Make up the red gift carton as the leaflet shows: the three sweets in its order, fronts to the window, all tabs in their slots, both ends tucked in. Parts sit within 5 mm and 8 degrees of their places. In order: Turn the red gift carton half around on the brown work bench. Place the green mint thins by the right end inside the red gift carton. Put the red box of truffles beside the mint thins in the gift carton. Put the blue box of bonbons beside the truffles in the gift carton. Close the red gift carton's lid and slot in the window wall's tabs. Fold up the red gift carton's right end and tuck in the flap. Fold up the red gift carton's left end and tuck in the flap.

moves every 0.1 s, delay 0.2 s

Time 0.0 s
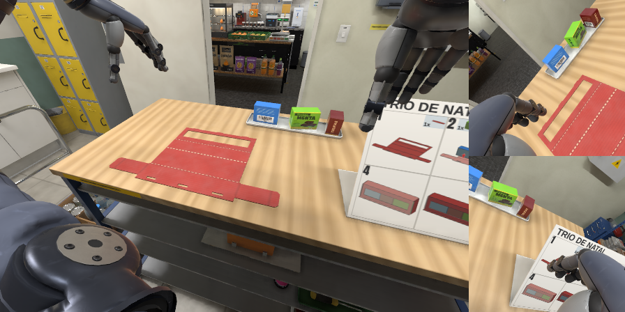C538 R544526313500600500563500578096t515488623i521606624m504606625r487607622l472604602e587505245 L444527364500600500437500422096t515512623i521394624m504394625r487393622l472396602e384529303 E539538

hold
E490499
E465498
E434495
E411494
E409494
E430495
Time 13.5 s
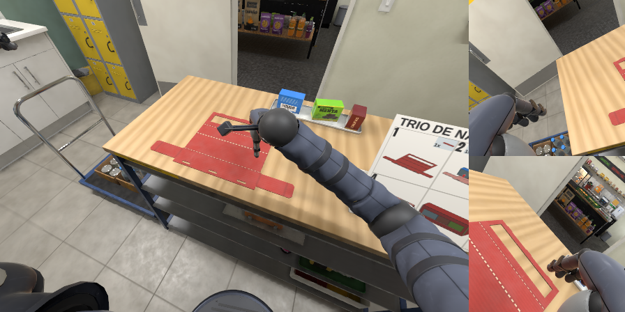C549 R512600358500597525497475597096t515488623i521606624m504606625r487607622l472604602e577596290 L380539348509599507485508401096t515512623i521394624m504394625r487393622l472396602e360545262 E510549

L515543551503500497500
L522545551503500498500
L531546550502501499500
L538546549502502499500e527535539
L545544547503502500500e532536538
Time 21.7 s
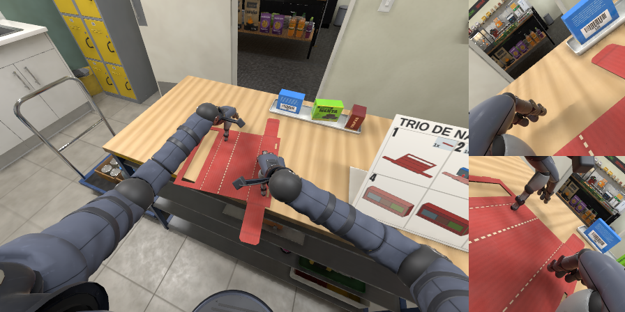C549 R520633347499597523497477597096t516485621i521606624m504606625r487607622l472604602e590608271 L488632405509597523464524410096t516512623i521394624m504394625r487393622l472396602e430605307 E510549

R505501523t498504501 L458503473e461513473
R502501525t499502500e496493511 L460503470t498502499e462511470
R499501526t499499499 L463503468e462507469
R497500527t500498499 L467503467e463503469
R493500526 L471503466
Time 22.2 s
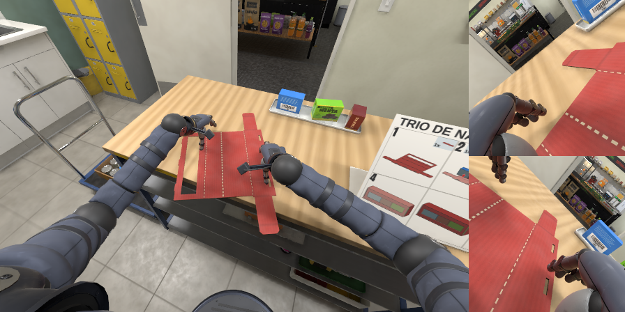C549 R522633359500597523497477597096t513486621i521606624m504606625r487607622l472604602e587605276 L466632390509597523463525410096t514511623i521394624m504394625r487393622l472396602e409610293 E510549

R490501526 L475503467
R488500525 L480501468t501500500
R488500524t502501501 L484500470
R489500524 L488500476t502500500
R490500523 L492500482
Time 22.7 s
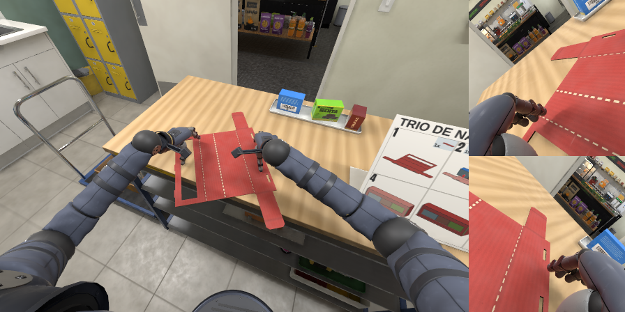C549 R517633373500597523497477597096t513483620i521606624m504606625r487607622l472604602e578602284 L453633373509597523463525410096t514512623i521394624m504394625r487393622l472396602e393610278 E510549

R494495516 L496496490
R498490507t501501501 L499490497
R500490501t501502502 L500490500500500500500
Rt501503502
Rt500503502 L501499499
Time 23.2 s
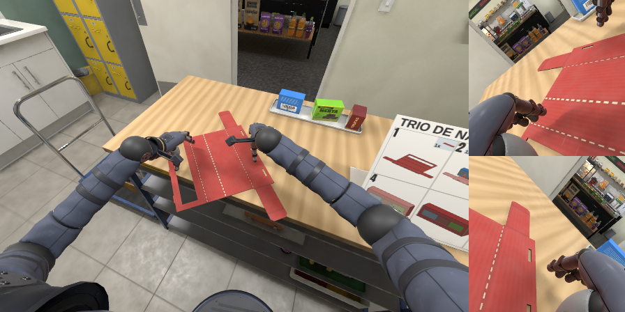C549 R514630380499597524497476597096t515484621i521606624m504606625r487607622l472604602e573599288 L451630368509597523463524410096t516513623i521394624m504394625r487393622l472396602e389608274 E510549

hold
R499500499500499500500 L501500501
R489499486500492500500e508500497 L514496517501501500500
R476497468500483500500e514502493 L532491537502501499500
R469497459500477501500e516503492 L542489548503501499500
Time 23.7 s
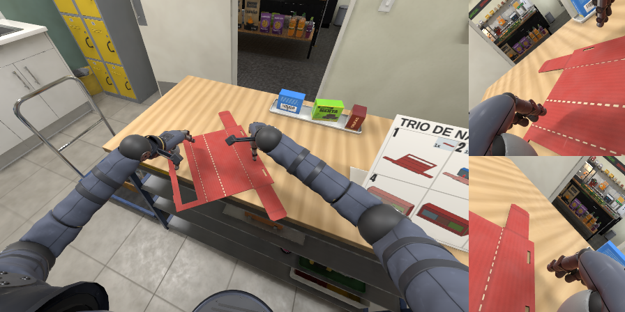C549 R512629377498597524493476597096t515488623i521606624m504606625r487607622l472604602e575599288 L453629371510597523463525411096t516513623i521394624m504394625r487393622l472396602e392609277 E510549

R469498460499475501500 L545490549503501499500
R477506470499481500500 L545490547504501498500
R486514483500490500500 L545491545505502498500
R494514492 L546494543505502498500
L548496542505502498500
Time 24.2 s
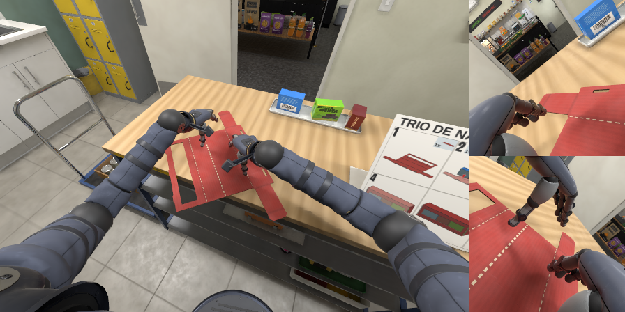C549 R498631360490597522460476589096t515488623i521606624m504606625r487607622l472604602e580601284 L477624396513595528461531413096t516513623i521394624m504394625r487393622l472396602e416608300 E510549

L551498540505501498500
L552500538505501498500
R501503500500500500500t502500500 L549502534504501499500
L543504530504501499500
L536507526
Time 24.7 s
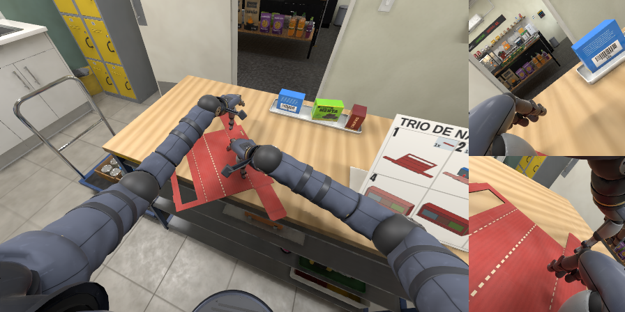C549 R498632360490597521460476588096t514488623i521606624m504606625r487607622l472604602e580601284 L504623417517593534459538417096t516513623i521394624m504394625r487393622l472396602e443597314 E510549

L524517517502500499500
L510523508
Rt501499500 L491518503e497497502
L478507502
L470503500
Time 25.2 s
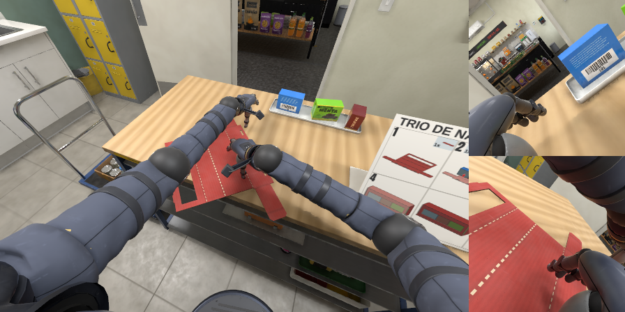C549 R498632360490597521460477588096t515488623i521606624m504606625r487607622l472604602e579601284 L513630425518591536459541418096t516513623i521394624m504394625r487393622l472396602e457586318 E510549

R500502500 L468501497t499500500
L464501496
L462501494
Rt498501500 L461501492t498501500
L460501489
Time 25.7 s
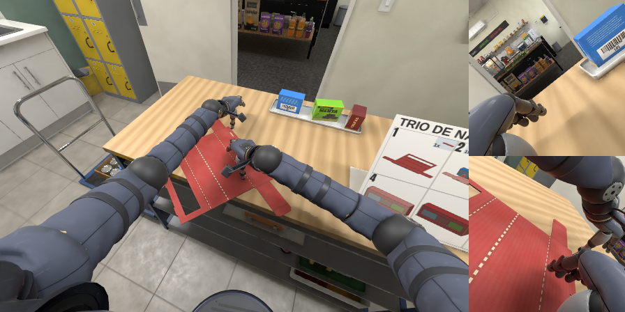C549 R498632360490597521460476589096t517487623i521606624m504606625r487607622l472604602e580602284 L496630424518591537460541418096t516511623i521394624m504394625r487393622l472396602e440594316 E510549

Rt497502500 L461501486
L462501483t498502499
Rt497502500 L464501481
Rt497503500 L467502480t499503499
Rt497504501 L471502480t499502499
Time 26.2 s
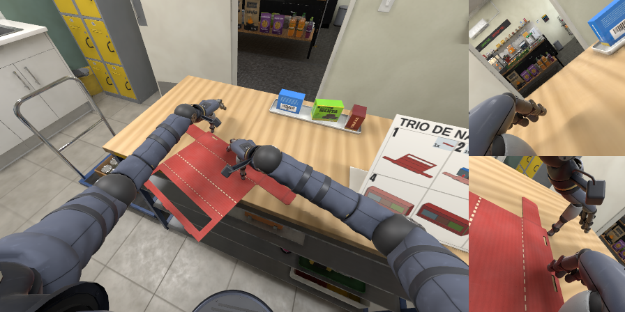C549 R498632360490597521460477589096t516487622i521606624m504606625r487607622l472604602e580602284 L475630416518591537460541418096t514511623i521394624m504394625r487393622l472396602e420601308 E510549

L474502480
Rt498504501 L479502481t500503498
R501501502t498505501 L484501485t500504498
R501495502t499506501 L493494494t499505498
R501490502t499504501 L500488502t501504499
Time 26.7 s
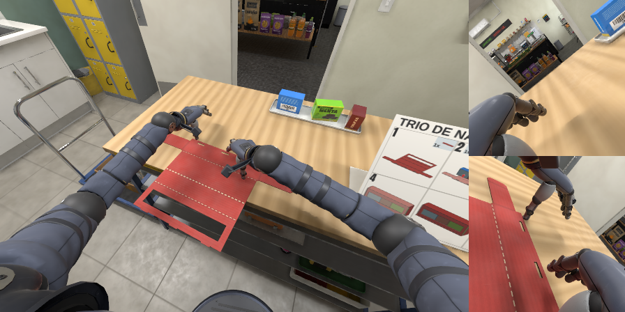C549 R498632360490597521460477589096t514489623i521606624m504606625r487607622l472604602e580602284 L462630406518591537460541418096t514511623i521394624m504394625r487393622l472396602e406604299 E510549

R501491501t501498500 L502489504t500500501
Rt501495500 Lt500498501
Lt501498501
hold
R500497500t501500500 L501498500
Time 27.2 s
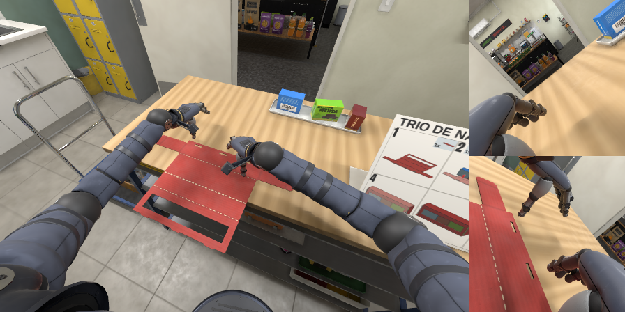C549 R498629360490597522460476588096t514488623i521606624m504606625r487607622l472604602e580601285 L462627406518591536460541418096t514513623i521394624m504394625r487393622l472396602e406603299 E510549

R500486500 L501488500
R500471499t500501500i500499500m500499500r500499500l500499500 L501473500
R500455498500502500500 L499457498500499500500
R504446497499506500500t500503501i500497501m500496500r500496500l500498501e500478516 L496448492499498501500
R519449492498512499500t500503501e507478512 L489453478497495501500
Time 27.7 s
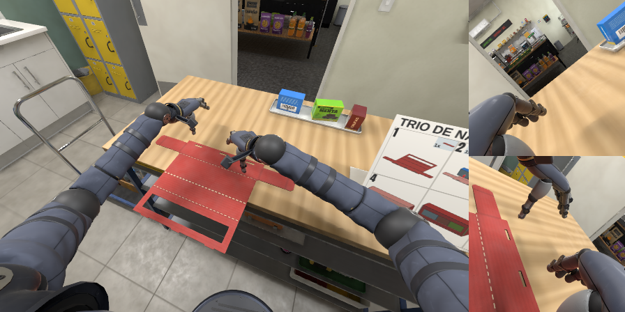C549 R498618360490597522461476589096t515488623i521604624m504606625r488606622l472603603e580597287 L462616406518591537460541418096t516513623i521394624m504394625r487393622l472396602e405600301 E510549

R534459486498517499500t500505501i500495501m500496500r500496500l500498502e514484504 L482464465495492502500
R546476481498520499500t500506501i500495501m500499500r500497500l500497502 L476479455494490502500
R554488479497522499500t500517503i500490502m500496501r500495500l500495502 L473489451494490502500
R557495478497523500500t500502500i500499500m500499500l500497501 L473495449493490502500
R556497477497521500500t500512501i500495501m500496500r500495500l500497501 L472496448493490502500
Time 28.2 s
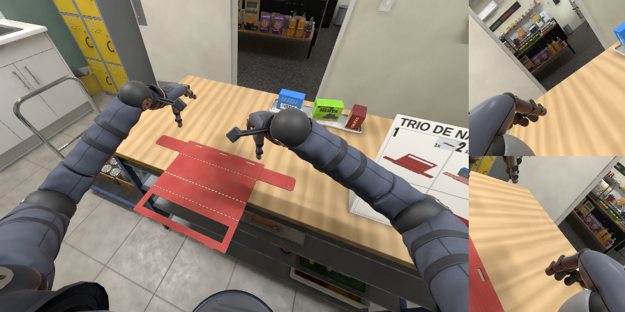C549 R517599352497598521490479597086t515498625i521597626m504601625r488600622l472599605e589590288 L451599387510594532472533410096t516513623i521394624m504394625r487393622l472396602e392596295 E510549

R557496477497517499500t500495498i500502498l500498501e532497478 L472497448494492502500
R552496480498513499500t500498499i500499499m500495500e532494477 L475497453495495501500e471488467
R531498488i500500499m500496500r500499500 L485498471
R510500496499502500500t501510501i500496501m500496500
Rt501526499i500488501m500493500
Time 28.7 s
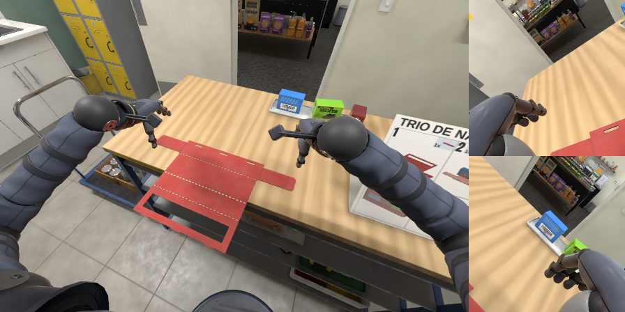C549 R543597341502598518517482597080t515500625i521595625m504595625r488595622l472596606e603590277 L438597363505597525482526405096t516513623i521394624m504394625r487393622l472396602e377592280 E510549

Rt500505500i500497500m500498500
R500501500t500489499i500504499m500502500l501498501
hold
R501500498t500490499m500502500 L500499497
R501500499i500501500l500501500
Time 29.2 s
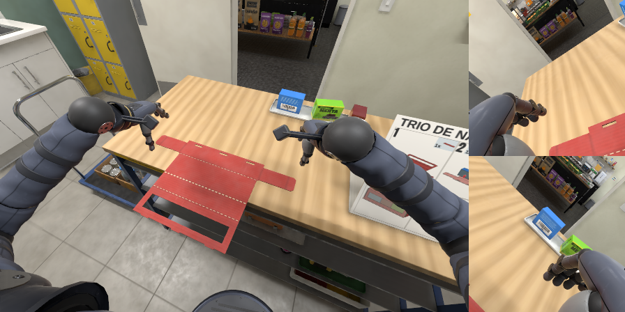C549 R543597341502599517518483597075t515503625i521593626m504593625r488595622l473594607e603589277 L438597363505597524482525405096t516513623i521394624m504394625r487393622l472396602e377591279 E510549

hold
hold
R500500499
hold
B500500503
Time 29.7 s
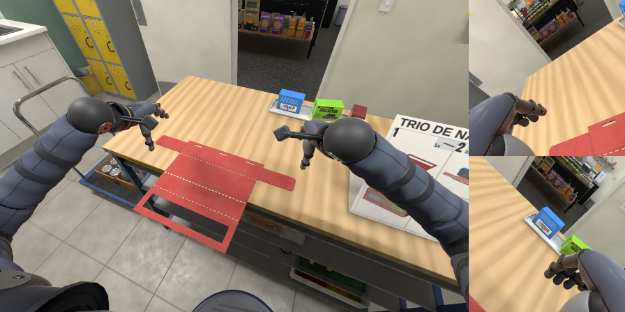C549 R544597341502599517518483597079t515500624i521594626m504594625r488595622l473595607e604589276 L438597363505597524482524405096t516513623i521394624m504394625r487393622l472396602e377591279 E510549

B500500510
B500500520
R499500500 B500500530
R498500500 L498500499500499500500 B500500539
B500500548
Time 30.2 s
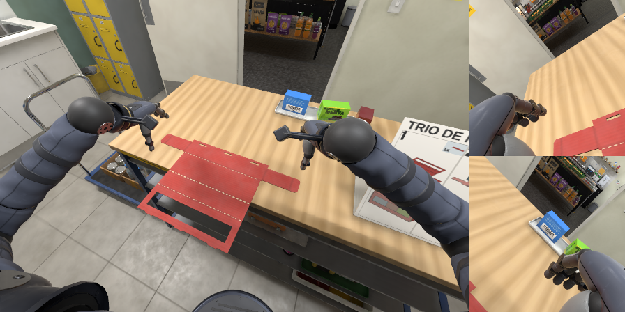C549 R544597341502599517518483597079t515500624i521594626m504594625r488595622l473595607e603590276 L438597363505597524482524405096t516513623i521394624m504394625r487393622l472396602e377591279 E510549

B500500556
B500500562
R499499500 B500500568
L499500499 B500500573
R499500500 B500500577
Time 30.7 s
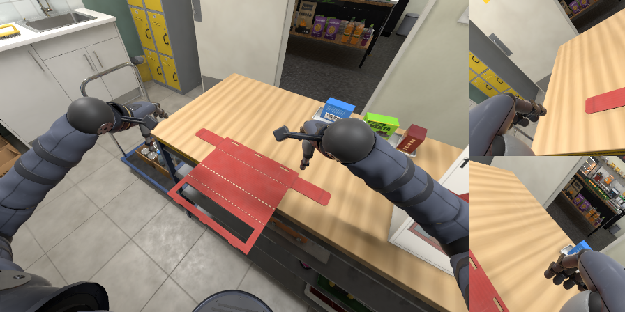C549 R543597341502599517518483597079t515500624i521594626m504594625r488595622l473595607e603590276 L438597362504597524483524405096t516513623i521394624m504394625r487393622l472396602e377591279 E510549

B500500579
B500500581
L500499500 B500500582
B500500580
B500500578
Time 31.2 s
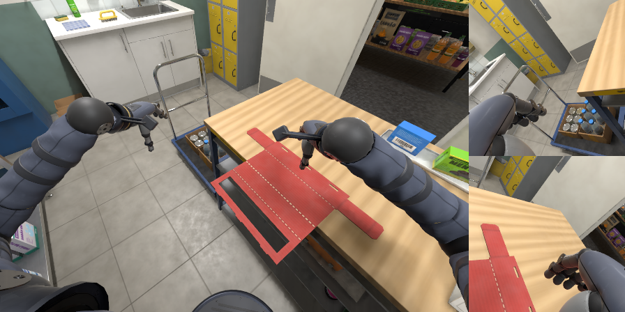C549 R543597341502599517518483597079t515500624i521594626m504594625r488595622l473595607e603590276 L437597362504597524483524405096t516513623i521394624m504394625r487393622l472396602e377591279 E510549

B500500574
B500500570
B500500563
B500500557
L501500500 B500500549
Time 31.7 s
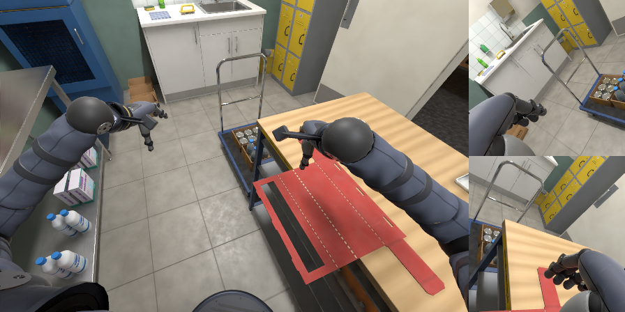C549 R543597341503599517518483597079t515500624i521594626m504594625r488595622l473595607e603590277 L438597362505597524483524405096t516513623i521394624m504394625r487393622l472396602e377591279 E510549

B500500541
R502500499 B500500531
L502500500 B500500522
B500500512
L502499500
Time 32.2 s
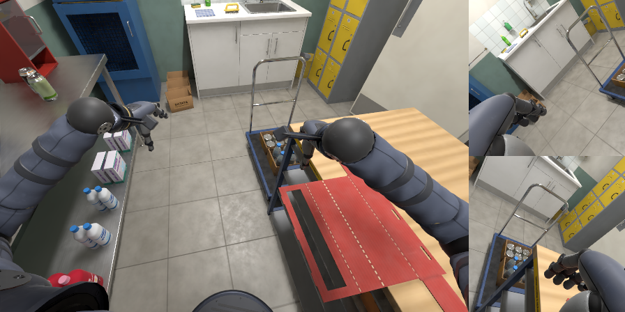C549 R544597341503599517518483597079t515500624i521594626m504594625r488595622l473595607e604590276 L438597363505597524483524405096t516513623i521394624m504394625r487393622l472396602e377591279 E510549

R501500500
hold
hold
hold
hold
E488498
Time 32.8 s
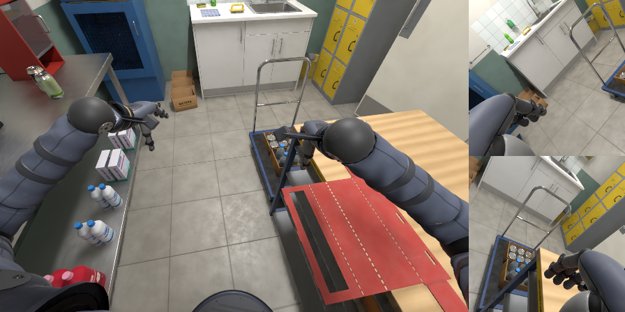C549 R544597341502599517518483597079t515500624i521594626m504594625r488595622l473595607e603590276 L438597363504597524483524405096t516513623i521394624m504394625r487393622l472396602e377591279 E510549

E463495
E431492
E399489
E373486
E355484
E348483
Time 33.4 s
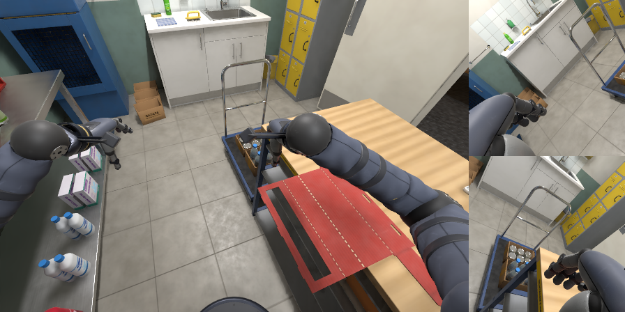C547 R508598350497599517488483598079t515500624i521594626m504594625r488595622l473595607e585590306 L401598339497597524513524404096t516513623i521394624m504394625r487393622l472396602e368592241 E492547

E350483
E364484
E387487
E418491
E452495
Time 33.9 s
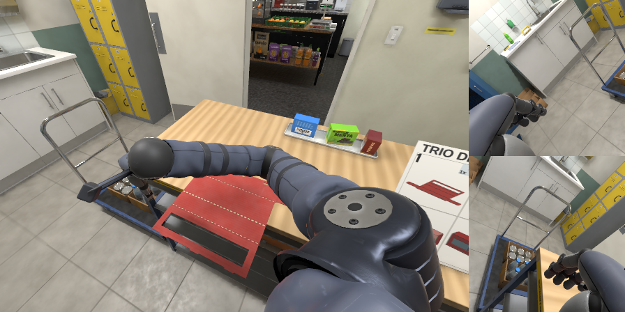C541 R420600323486599510422483560079t515500624i521594626m504594625r488595622l473595607e504592346 L352600239481597515577524441096t516513623i521394624m504394625r487393622l472396602e398594147 E447542

hold
hold
hold
hold
hold
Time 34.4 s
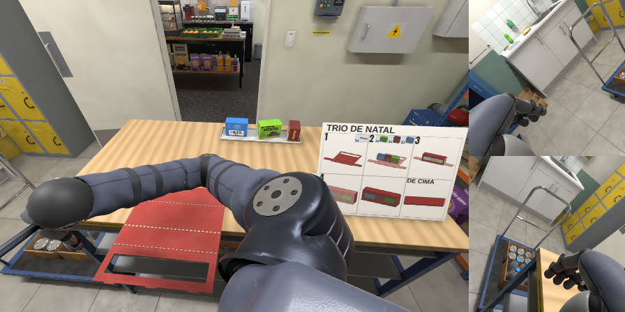C540 R401600303484599507411483541079t515500624i521594626m504594625r488595622l473595607e478593345 L353600207478597510588524460096t516513623i521394624m504394625r487393622l472396602e418594127 E434540

hold
R507500528500502500500
R514499556500504499500
R518499569499506499500
R518499569499507499500
R517499568499507499500e547481519
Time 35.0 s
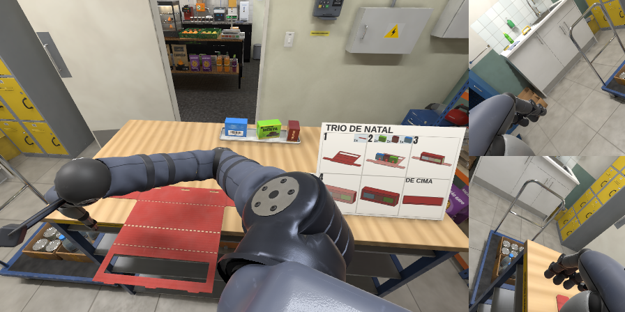C540 R405600322486599507413484546079t515500624i521594626m504594625r488595622l473595607e493590353 L353600207478597510588524460096t516513623i521394624m504394625r487393622l472396602e419594127 E434540

R516498566500508499500e544479516
R516498566500509499500e538480511
R517498566499509499500
R520499565499509499500
R523500563500510499500
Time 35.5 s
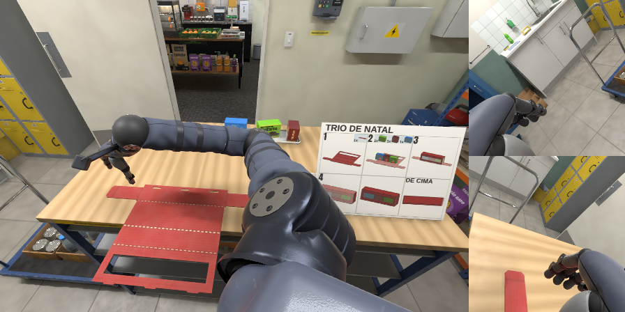C540 R415600359489599507420487559079t515500624i521594626m504594625r488595622l473595607e515580360 L353600207478597510588524460096t516513623i521394624m504394625r487393622l472396602e419594127 E434540

R527500562500510499500
R530499562499510498500
R534500561499510498500
R537501559499511499500
R541501556499511499500
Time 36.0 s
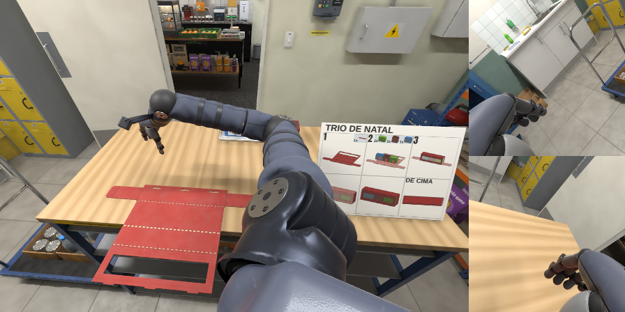C540 R430600392493600507432490573079t515500624i521594626m504594625r488595622l473595607e529570361 L353600207478597510588524460096t516513623i521394624m504394625r487393622l472396602e419594127 E434540

R544501552499511499500
R548501548499511499500
R551502544499511499500
R555502541499510499500
R558502538499510499500
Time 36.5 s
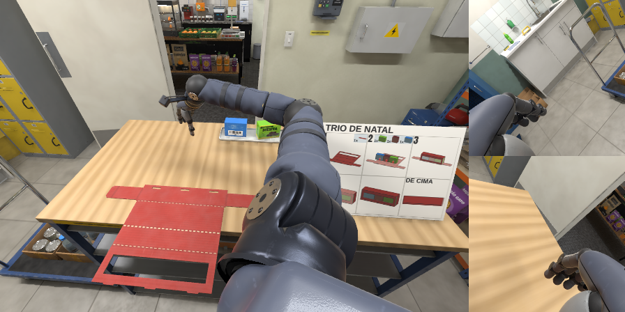C540 R455601420496600505448494585079t515500624i521594626m504594625r488595622l473595607e542557360 L353600207478597510588524460096t516513623i521394624m504394625r487393622l472396602e419594127 E434540

R560502533499510499500e518469491
R562503529498510499500e515472490
R564503527498510499500e513475490
R564503527499509499500
R563503526499508499500
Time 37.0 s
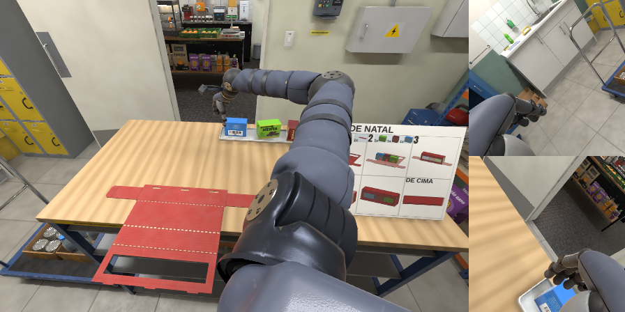C540 R489602437498600502465497593079t515500624i521594626m504594625r488595622l473595607e551540355 L353600207478597510588524460096t516513623i521394624m504394625r487393622l472396602e418594127 E434540

R563505526499508499500
R563505527499507499500
R563508527499506499500
R559518526499506499500
R551526523499505499500
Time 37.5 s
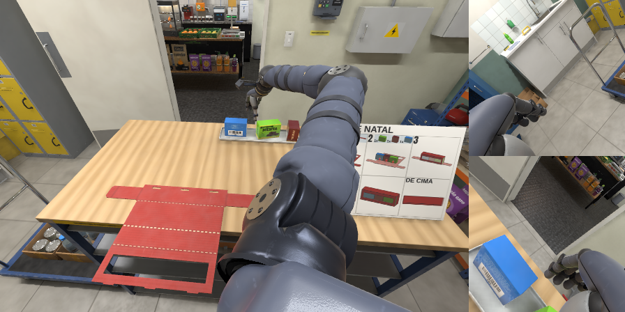C540 R523605452499600500478500597079t515500624i521594626m504594625r488595622l473595607e553541354 L353600207478597510588524460096t516513623i521394624m504394625r487393622l472396602e418594127 E434540

R529520513
R509508504
hold
hold
R500499500501500500500
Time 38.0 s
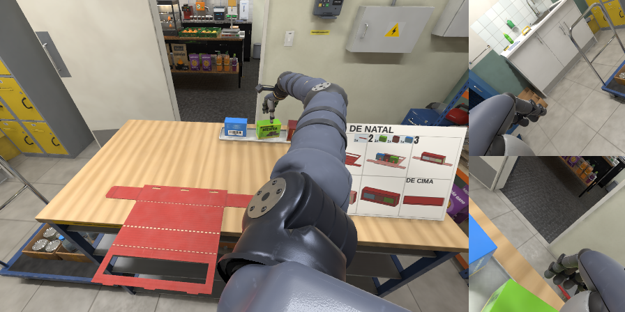C540 R537612457500600499482501598079t515500624i521594626m504594625r488595622l473595607e549549356 L353600207478597510588524460096t516513623i521394624m504394625r487393622l472396602e418594126 E434540

hold
R500511500
R499529498
R498538497
R499533498
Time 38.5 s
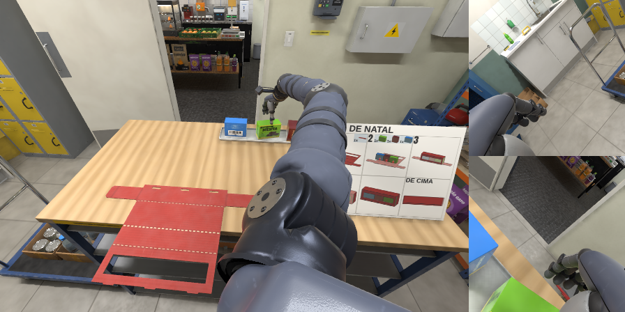C540 R537618457500600500482500598079t515500624i521594626m504594625r488595622l473595607e548551357 L353600207478597510588524460096t516513623i521394624m504394625r487393622l472396602e418594127 E434540

R501521500
hold
R500501499
hold
Rt500509500i500492500m500492500r500492500l500493502
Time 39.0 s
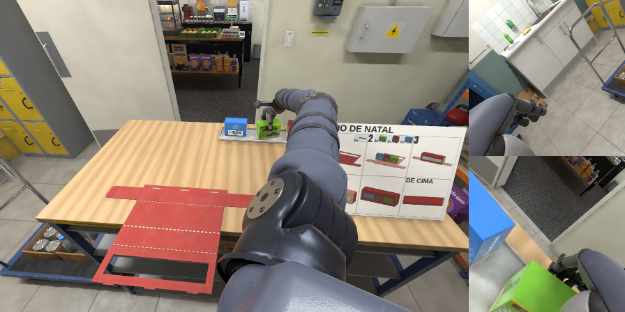C540 R537628457500600500482500598079t515500624i521594626m504594625r488595622l473595607e546555358 L353600207478597510588524460096t516513623i521394624m504394625r487393622l472396602e418594127 E434540

Rt500512500i500489500m500488500r500488500l500489502
Rt500512500i500489500m500488500r500488500l500488501
Rt500511500i500489500m500488500r500488500l500491500
Rt500511500i500488500m500488500r500488500l500490500
Rt500510500i500489500m500493500r500490500l500495500
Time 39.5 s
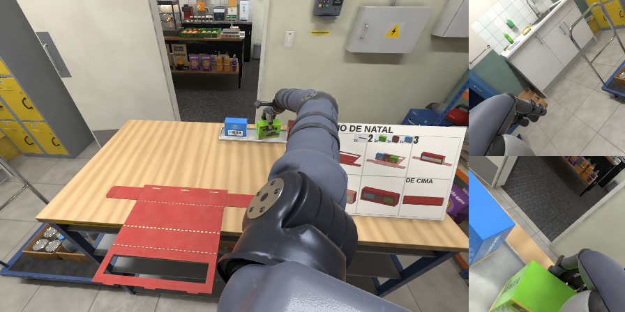C540 R537628457500600500482500598052t515513624i521581626m504580626r488581622l473581609e546555358 L353600207478597510588524460096t516513623i521394624m504394625r487393622l472396602e418594127 E434540

Rt500499500i500499500m500500499r500499500l500495500
Rt501517497i500494498m500498498r500498500
Rt502534491i500485496m500493497r500496499
Rt503544485i499478494m500489497r500494499
Rt503541485m500489497l500498500
